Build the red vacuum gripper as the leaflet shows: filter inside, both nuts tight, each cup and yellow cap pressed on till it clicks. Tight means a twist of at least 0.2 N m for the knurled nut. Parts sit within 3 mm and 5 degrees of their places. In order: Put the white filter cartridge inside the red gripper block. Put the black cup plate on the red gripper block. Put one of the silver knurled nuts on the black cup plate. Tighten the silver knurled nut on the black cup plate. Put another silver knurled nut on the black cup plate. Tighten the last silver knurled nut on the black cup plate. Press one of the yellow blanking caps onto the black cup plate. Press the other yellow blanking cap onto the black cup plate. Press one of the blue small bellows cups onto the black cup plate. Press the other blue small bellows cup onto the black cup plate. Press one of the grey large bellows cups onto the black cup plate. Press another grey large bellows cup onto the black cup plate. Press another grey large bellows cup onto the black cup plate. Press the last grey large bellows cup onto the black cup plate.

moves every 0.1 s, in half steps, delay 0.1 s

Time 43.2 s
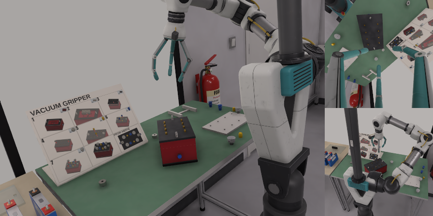C520 R501550490475596512421473555073t500459699i544526699m468519699e588503532

R470376525490540510500i490494500e498448468
R447418550491542508500t500509499i492495499m510494498e488468477
R428468573492542507500t500501500i499499500m499500500e479494491
R418522586494544508500t500502500i496497500m502499500
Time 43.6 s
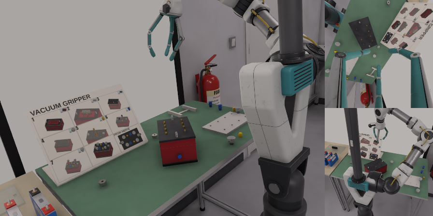C520 R495532496472595512438473573056t500466699i532519699m473516698e586496527

R417556587494544511500t500496501i500500501m495503501
R426582579494542511500
R435598571492542509500t500498500
R446614557491542511500
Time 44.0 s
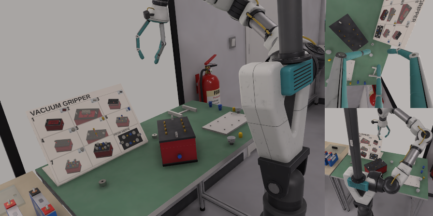C520 R482541511471595514459474587061t500463700i532518700m469518699e581502530

R458626543490542510500
R473634527490542510500
R483636515488540506500
R489634507485540496500
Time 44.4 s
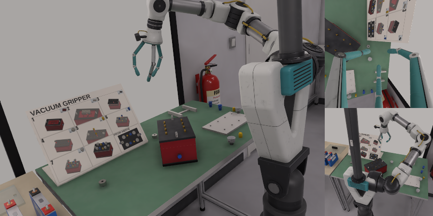C520 R476560518470594516480478595061t500463699i532519700m468518699e580510533

R493628502481536485500
R493628499479530475500
R493630499478524472500
R496630499485514477500
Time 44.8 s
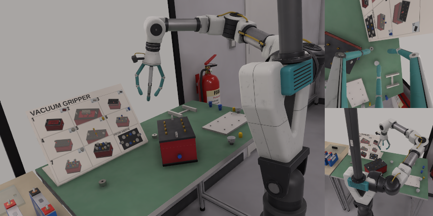C520 R475585519481598510501490599061t500463699i532519700m468518699e573523535

R498626499
R501614498
R503600497
R501582496
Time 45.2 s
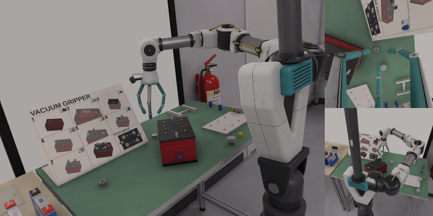C520 R475606519489599506505495600061t500463699i532519700m468518699e569533536

R500564497
R500540497
hold
hold
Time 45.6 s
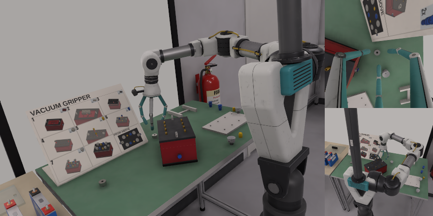C520 R475616519489599506505495600061t500463699i532519700m468518699e569537537

hold
hold
R500512497497502495500t500505500i495497500m504498500
R498528496495502491500t500510500
R498542496493500487500t500505500i495497500m504498500
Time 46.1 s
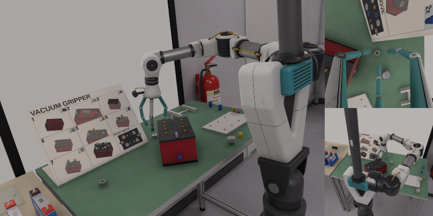C520 R475617519490599505505495600056t500466699i530517700m470517699e568538537

R497546497493500487500t500505500i495497500m504498500
R497544497494500488500m504498500
R498538499495500491500t500501500i498499499m501499500
R500530497t500507498i490494497m509494498
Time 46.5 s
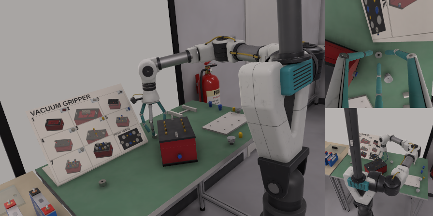C520 R475625519498600501505499600043t500473699i524514700m475515699e563543535

R500522497t500501500i499500500m502499500
hold
Rt500497501m497502501
hold
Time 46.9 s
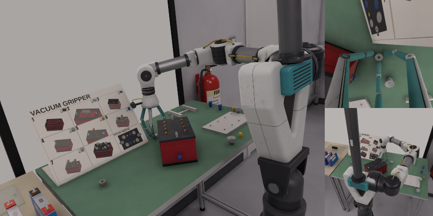C520 R475629519500600500505500600039t500474699i522513699m478513699e563545535

Rt500499500i501500500
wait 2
Rt500505500i496497500m504498500
R501498498
Rt500505500i496498500m504498500
Rt500505500i496498500m504498500
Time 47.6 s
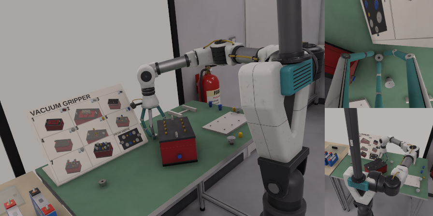C520 R475629519499600500505500600032t500478699i520511699m481512699e563545535

Ri496498500m504498500
Rt500505500i496498500m504498500
Rt500505500i496498500m503498500
Rt500499500i499500500m504497500
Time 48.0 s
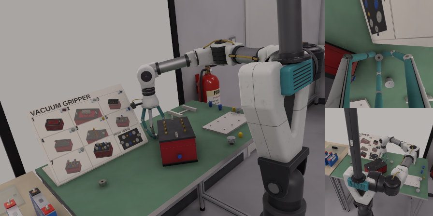C520 R475629519499600500505500600023t500483700i516509700m485509699e563545535

Rt500503499i495497498m504497499
Rt500507497i490494496m509494496
Rt500509497i490494496
hold
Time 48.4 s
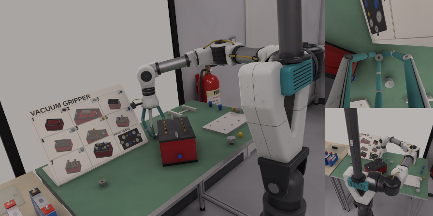C520 R475629519499600500505500600021t500483699i515509699m486508699e563545535

R501490496i491494497
R501476496t500507498m509495497
R500454497
R500434497e501466498
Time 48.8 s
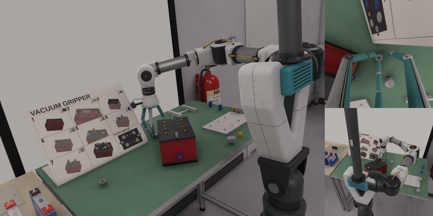C520 R475627519499600500505500600021t500483699i515509699m486508699e563544535

R500416497502496501500e504454498
R504404495503490505500
R506404492507482511500
R510416490510472516500
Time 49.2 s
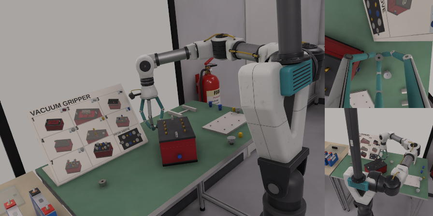C520 R475614519498600501502499600021t500483699i515509699m486509699e565535535

R513430487513466518500
R516440487516462518500
R520444485516460518500
R525446482516458515500t500508498i490493497m510495497
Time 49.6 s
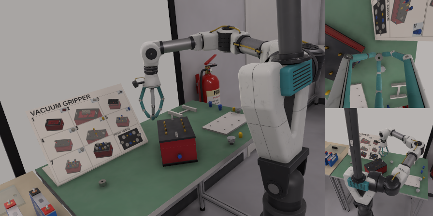C520 R477604518488599506486492599021t500483699i515509699m486509699e571531537

R530448478514458511500
R537454473513456506500i489493496
R541462469510456498500
R542472467504456488500i488492495m510493496
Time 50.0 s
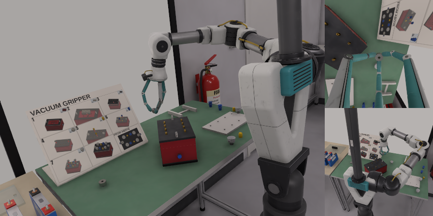C520 R481594515478597511461481590021t500484699i515509699m486509699e580526539

R542480467501458480500m511493496
R539488467496460476500t500509498
R540490466493460474500t500510497m512494496
R540494466493460474500e490500497
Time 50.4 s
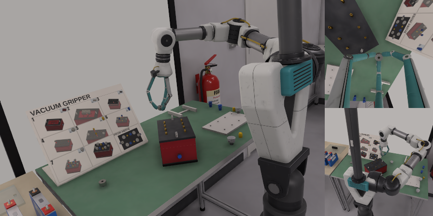C520 R489592509486599507439486578020t500483699i515508699m486508699e580525539

R542498467492466475500e494498498
R542506467493474479500i487492495m512493495e499504502
R535514472496482486500
R522520482t500510497m513492495
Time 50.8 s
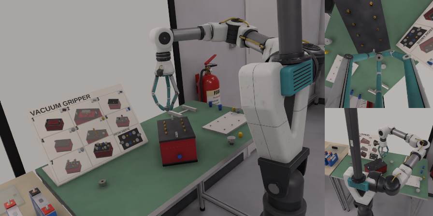C520 R496592504498600501424498565020t500484699i515508699m486509699e579525538

R510520490
hold
R500506497
hold
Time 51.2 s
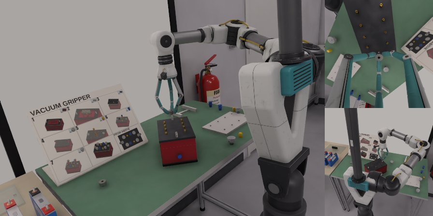C520 R498595502500600500422500563020t500484699i515508699m486509699e579527539

hold
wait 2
R500500497
R500502497
R500504497
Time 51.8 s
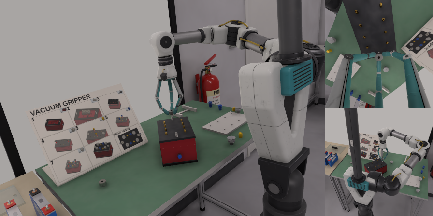C520 R498596502500600500422500563020t500484699i515508699m486509699e579527539

R500506497
R501508498
R501508498
R500508497
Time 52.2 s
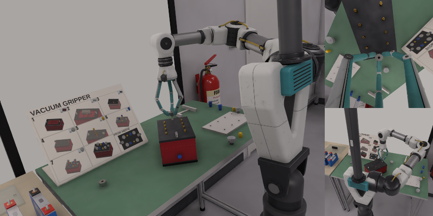C520 R498597503500600500422500563020t500484699i515508699m486509699e579528539

R500508497
hold
hold
hold
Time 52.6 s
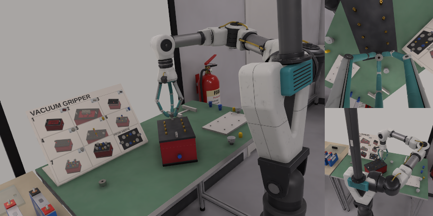C520 R498598503500600500422500563020t500484699i515508699m486509699e579529539

hold
R500504497t500516494i480488492m519488492
R500508497t500520492i475485489m523485489
R500510497m524485489
R500508497500502500500t500519493
R500506497500516500500
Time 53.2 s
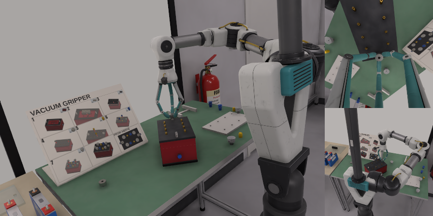C520 R498600503500600500422500563019t500485698i514509699m487508699e579529539

R500502497500538500500
R500500497500574500500
R500500497500606500500e506486499
R500500497500628500500
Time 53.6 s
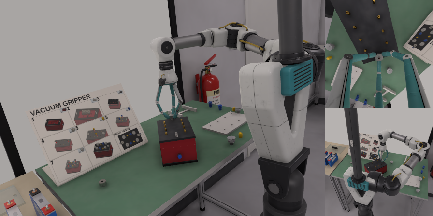C520 R498601502500600500441500581019t500485698i515508699m487509699e579529539

R500500497500638500500
R500500497500642500500e504480495
R498500499500642500500
R498500499500642500500
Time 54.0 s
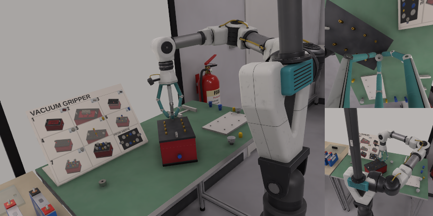C520 R498601502500600500515500599019t500484698i515508699m487509698e580525539

R498500499500644500500i474486489
R498500499500644500500e505482497
R500500497500644500500
R500500497500642500500
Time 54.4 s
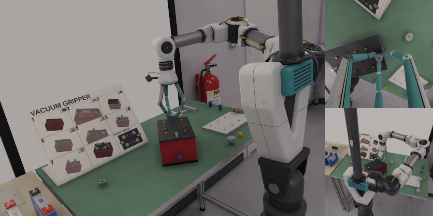C520 R498601502500600500582500557019t500484698i514508699m486508699e580522538

R501500498500642500500e502474491
R501500498500642500500
R501500498500642500500
R501500498500642500500
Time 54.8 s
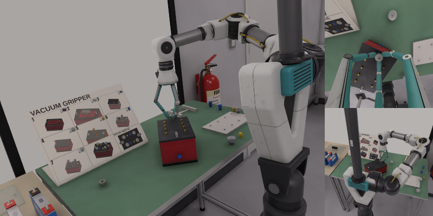C520 R498601502499600500599500489019t500484698i514508699m487508699e580518537

R501500498498642499500e499474489
R500500497498644499500
R500500497500644500500
R501500498500644500500
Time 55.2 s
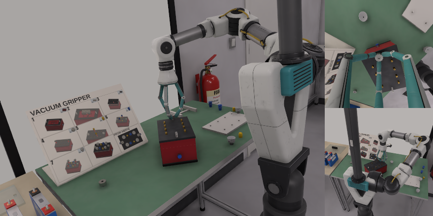C520 R498601503500600500552500415019t500485698i514508699m487508698e580513534

R500500497500642500500e501468486
R501500496500642500500
R501500496500642500500
R501500496500642500500
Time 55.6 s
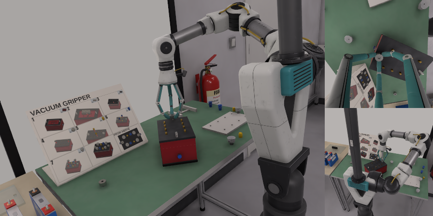C520 R498601503500600500473500404019t500485698i514508699m487509699e580507532

R500500497500636500500
R500500497500598500500
R500500497500554500500
hold
